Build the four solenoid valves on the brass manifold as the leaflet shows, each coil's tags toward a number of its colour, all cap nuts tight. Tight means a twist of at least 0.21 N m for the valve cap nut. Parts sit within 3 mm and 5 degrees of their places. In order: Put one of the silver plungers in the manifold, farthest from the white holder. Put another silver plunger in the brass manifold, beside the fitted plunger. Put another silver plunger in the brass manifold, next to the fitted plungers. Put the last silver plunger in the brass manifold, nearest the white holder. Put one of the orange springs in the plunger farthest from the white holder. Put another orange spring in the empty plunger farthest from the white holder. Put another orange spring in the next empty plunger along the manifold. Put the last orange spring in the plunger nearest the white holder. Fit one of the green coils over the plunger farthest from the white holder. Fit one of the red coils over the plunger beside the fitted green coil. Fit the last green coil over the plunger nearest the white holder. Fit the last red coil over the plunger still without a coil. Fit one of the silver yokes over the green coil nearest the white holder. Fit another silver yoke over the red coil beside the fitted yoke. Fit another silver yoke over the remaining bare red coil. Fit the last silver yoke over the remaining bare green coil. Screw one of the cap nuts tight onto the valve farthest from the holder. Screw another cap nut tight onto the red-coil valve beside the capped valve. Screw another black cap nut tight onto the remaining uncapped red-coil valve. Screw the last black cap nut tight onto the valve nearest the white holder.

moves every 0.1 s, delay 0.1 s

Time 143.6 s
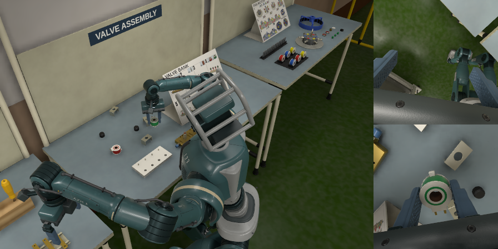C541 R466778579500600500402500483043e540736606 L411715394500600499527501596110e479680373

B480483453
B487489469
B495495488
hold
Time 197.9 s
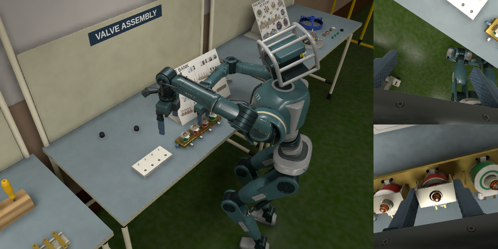C541 R521794594500600500568500573052e561745657 L481715498499600500539501592110e547680466

R500504500
R499502500500500500510
R499501500500500500509
hold
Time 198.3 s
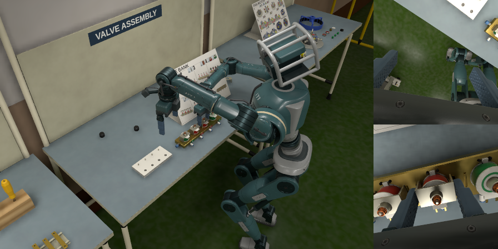C541 R521796594500600500568500573061e561745657 L481715498499600500539501592110e547680466

hold
R501498500
R501488500
R501478502
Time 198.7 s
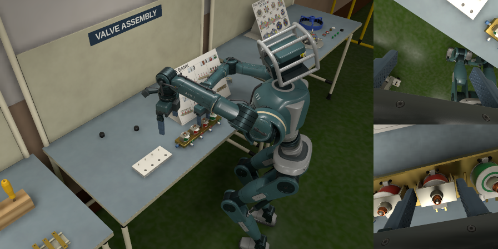C541 R521794594500600500568500573061e561744657 L481715498499600500539501592110e547680466

R509475513500501500500
R519479526500503500508e518488526
R528488538500506500500e529491536
R533496546500508500500
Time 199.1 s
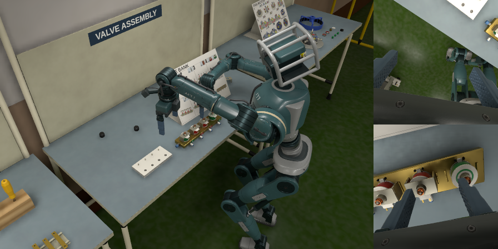C541 R529785604500600500571500570069e569740667 L481715498499600500539501592110e547680466

R536500549500509500500
R536501550500509499500
R536501550500510499500
R537501550500510499500
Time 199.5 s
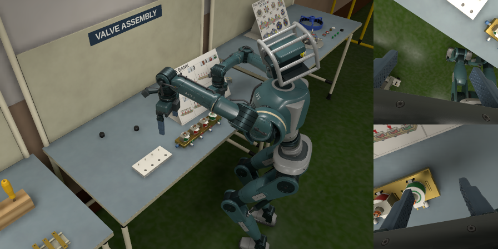C541 R544785626499600500580501560069e591740684 L481715498499600500539501592110e547680466

R537500550501509499500
R536500550501509499500
R536500550500510500500
R535500550500510500500
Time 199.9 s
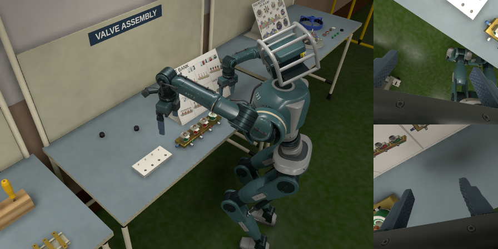C541 R560785647499600500588501547069e620739692 L481715498499600500539501592110e547680466

R534501551500509499500
R531500552500509499500
R526500554500510500500
R519500557500510500500
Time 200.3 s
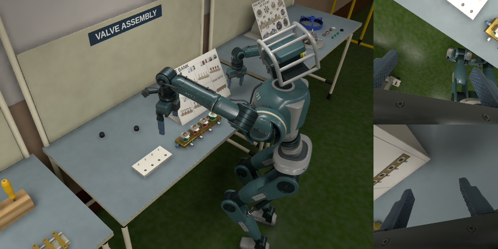C541 R574785670500600500594501534069e647735689 L481715498499600500539501592110e547680466

R505500558501508500500
R492500558501507500500
R482502556500505500500
R477505550
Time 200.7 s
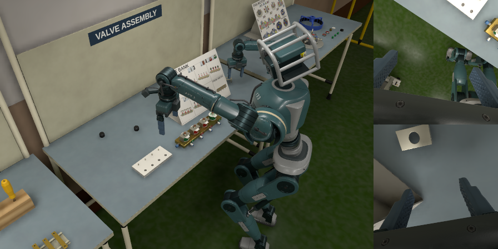C541 R573785695500600499597501524069e648735689 L481715498499600500539501592110e547680466

R483514532
R491521514
R496517503501500500500
R498508500
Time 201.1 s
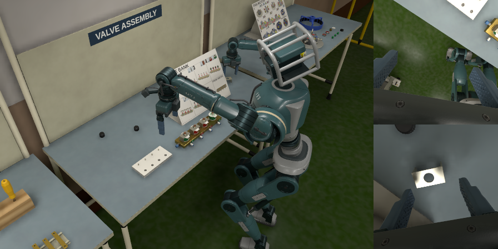C541 R569792704500600499597500524069e642738690 L481715498499600500539501592110e547680466

hold
hold
hold
R495505503
R490509505
